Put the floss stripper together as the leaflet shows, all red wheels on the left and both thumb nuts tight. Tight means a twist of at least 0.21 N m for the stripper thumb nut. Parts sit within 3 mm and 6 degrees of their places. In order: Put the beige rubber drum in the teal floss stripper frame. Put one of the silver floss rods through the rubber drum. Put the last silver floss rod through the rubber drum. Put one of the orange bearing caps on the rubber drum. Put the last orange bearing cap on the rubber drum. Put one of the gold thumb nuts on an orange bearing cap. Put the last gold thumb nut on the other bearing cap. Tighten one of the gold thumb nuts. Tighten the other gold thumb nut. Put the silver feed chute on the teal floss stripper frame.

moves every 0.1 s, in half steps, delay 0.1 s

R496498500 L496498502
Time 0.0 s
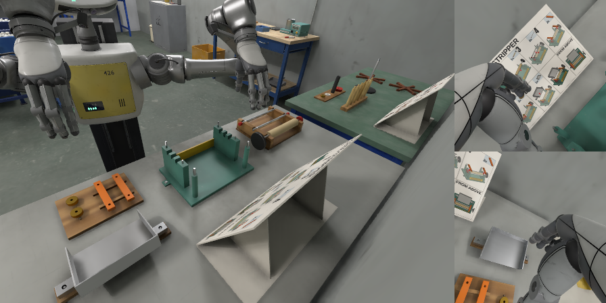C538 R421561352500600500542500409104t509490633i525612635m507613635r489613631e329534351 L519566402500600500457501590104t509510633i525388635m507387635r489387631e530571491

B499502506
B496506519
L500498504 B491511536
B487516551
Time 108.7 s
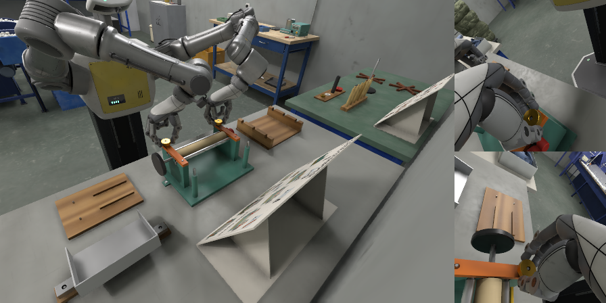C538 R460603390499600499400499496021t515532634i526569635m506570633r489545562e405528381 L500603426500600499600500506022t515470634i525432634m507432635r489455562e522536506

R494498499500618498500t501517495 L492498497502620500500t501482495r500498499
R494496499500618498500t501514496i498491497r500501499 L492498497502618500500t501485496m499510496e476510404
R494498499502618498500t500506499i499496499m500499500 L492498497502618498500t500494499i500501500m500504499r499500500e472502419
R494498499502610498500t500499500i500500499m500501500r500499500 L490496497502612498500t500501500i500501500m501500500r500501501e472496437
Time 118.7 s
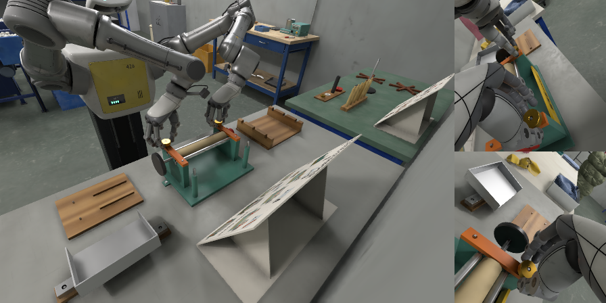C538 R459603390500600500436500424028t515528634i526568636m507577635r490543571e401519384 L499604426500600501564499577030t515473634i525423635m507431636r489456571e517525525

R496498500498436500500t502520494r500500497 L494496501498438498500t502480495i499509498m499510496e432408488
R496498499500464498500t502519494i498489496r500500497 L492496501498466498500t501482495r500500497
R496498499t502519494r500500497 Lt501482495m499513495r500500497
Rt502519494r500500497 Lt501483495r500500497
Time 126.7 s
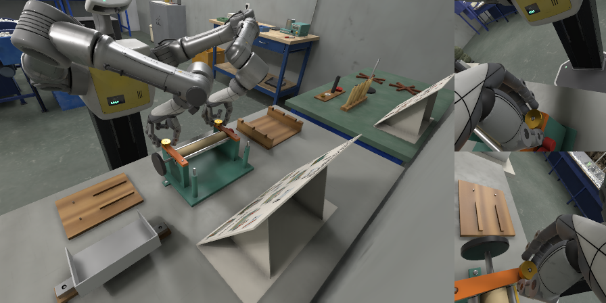C538 R459604389500600501401500489027t515527634i526570636m506572635r489543570e405528381 L499604425501600501599499511029t514474634i525429635m506430636r489457570e521534508

R494496501498384500500t500503500i499497499m500498500 L494496503496386500500m500505500e476454584
R496496500498398498500t501511498i499493498m500494499r500500498 L494496501496398500500t501494499i500504499m500504498
R498496500498416498500t502518495i498490497m500492497r500500497 L494496501496416499500t501486497i499508498m500506497r500500497e453430530
R498498500498424500500t502520494i498489496m500493497r500500497 L496500499498426498500t502479494i499511497m500509495
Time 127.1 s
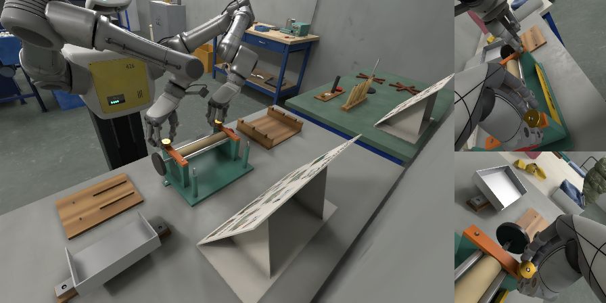C538 R459603390500600500447500415023t515529635i526568636m507569635r489543571e398519383 L500604426499600501552500585026t515473634i525429635m507432636r489457571e514520527

R496498500500446500500t502520494i498487496m499493498r500500497e471484492 L494496501498448498500t502480495r500500497
R496498500500476498500t502519495r500500497 L494496501498476498500t502481495m499512495r500500497
Rt502519495r500500497 Lt501481495i499505499r500500497
Rt502519494i497487496r500501497 Lt502481495r500500497
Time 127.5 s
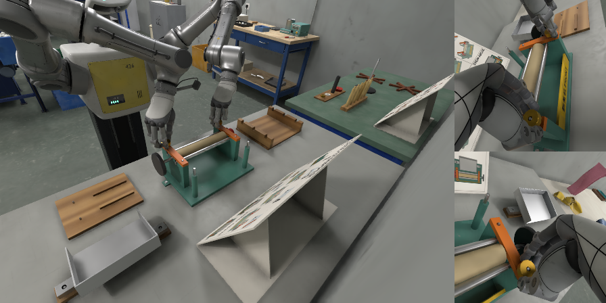C538 R459603391500600499476499403021t515530634i527567636m506567634r489544567e395516382 L500604426499600500524501597023t515471634i525434634m508430636r489457568e506509526

Rt501514497i497490497m501497499r500501497 Lt501481495r500499497
R496498500502520500500t501513497r500501497 L496498500500520498500t501481495r500499497e529534503
R496498500502552500500t501513497r500501497 L496498500502550498500t501481495r500499497e563582508
R498498502500572500500t501515496i498489497 L498498500500572500500t502481494e568596496
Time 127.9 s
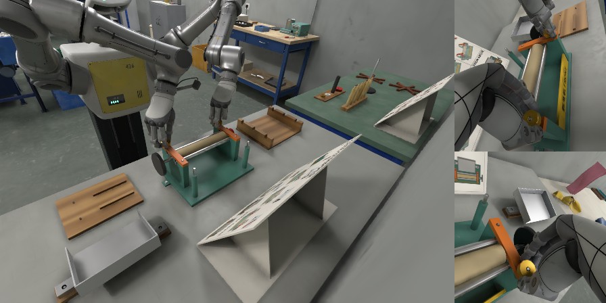C538 R459603391500600500465500406022t515530635i526567636m507568635r489545563e398517383 L499604426501600500534500594022t515471634i525434635m507432636r489456563e512517528

R498498500500586500500t501517495i498488496m499495498r500501498 L498498500500588502500t502481495m499510496r500499498
R496498500500602500500t501518494i498487495m499494497r500501499 L496496499500604502500t501481495e544572436
R496500499500612500500t501519494i497486495m499493497r500501499 L496496497500614502500t501481495r500498499
R496498499500614500500t501519494 L496498497500618502500t501481495e517546395
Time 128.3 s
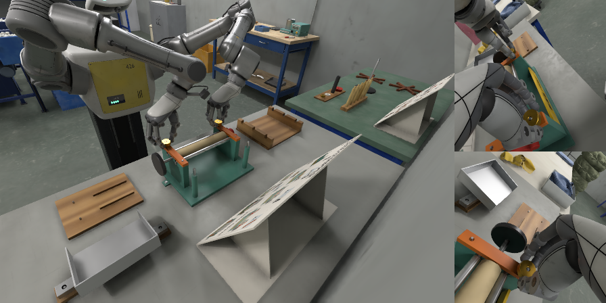C538 R459603390500600499413499451021t515530634i527567636m506568634r489546561e405525383 L499604426500600500586500551022t515471634i525433635m506432636r489455561e521532517

R496498499502616500500t501519495i497487496m500494498e505540475 L494498497502618500500t501481495
R496498499502616498500t501519495 L494496497502616500500t501481495
R498498500500616498500t501519495 L494498497502618500500t501481495i500506498e489528393
R496498499502614498500t501517495 L494498497502618500500t501482495m500509496e478512402
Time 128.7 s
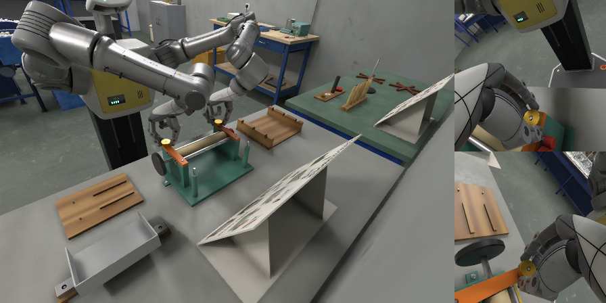C538 R459603389499600499403499525021t515531634i526567636m506568635r489546560e404530379 L500604426500600499597500477022t515471634i525432635m506433636r489453560e522537502

R496498499502616498500t500508498i499493498m500497499 L492498497502618500500t500492498i499503499m500504498e473504415
R496498499502614498500t500499500i500499500m500499500 L492498497502616498500t500501500i499500500m501500500e475502431
R496498499502554498500i500501500m500501500 L492498499502556498500t500501500i499500500m500499500e477484461
R496498499502462498500t500499500 L494498501504464498500t500502500i499500500m500499500e490480499
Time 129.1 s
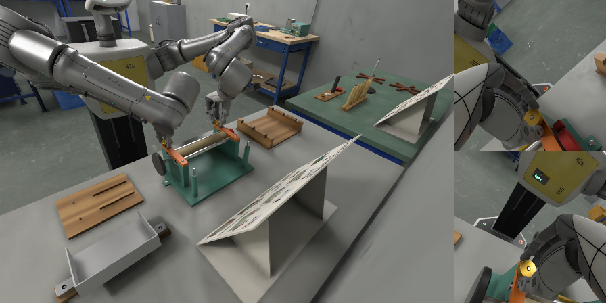C538 R458603389498600500456500590022t515530634i527568636m506569635r489546560e392530369 L499604426499600499545500411023t515470634i525431635m506432635r489453560e518538486

R500500502500404498500i500501500m500500499 L498498502502404500500m499498500
R502500504500386500500t500499500i500502500m500500499e570506546 L502498504500386500500t500501500i500499500m500498500
R500498504498382500500t499495499i500506499m500504499r500499501 L500498504500384500500t499505500i500495500m500494500r500501501
R496496502498382500500t499496500i500507499m501505500r500498508 L496498502498384500500t500503500i501495500r500503508
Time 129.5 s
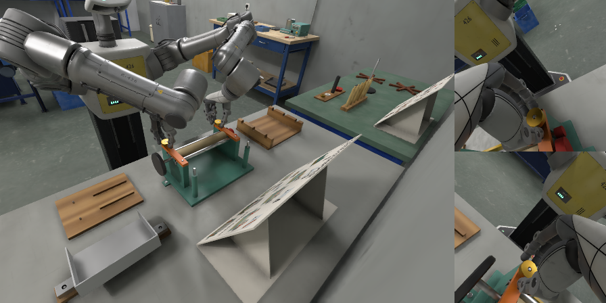C538 R459603389500600501417499556026t515529634i527570637m506571635r489546560e400531374 L499603426500600500583500445027t515473634i525430635m506431635r489453560e518535492

R496498500498382500500t501506500i499493499m501502501r500497511e527476541 L496498502498384502500t500499500i501500500m501505500r500503511e521502600
R496498500498384500500t501505500i499494500m501502501e512452549 L496496502498384502500t500498500i501500500m501505500
R496498502498384500500t501506500e495444543 L498496502498384500500m501505500
R494496503498382500500t500502500m500499500 L496496502498384500500m500505500
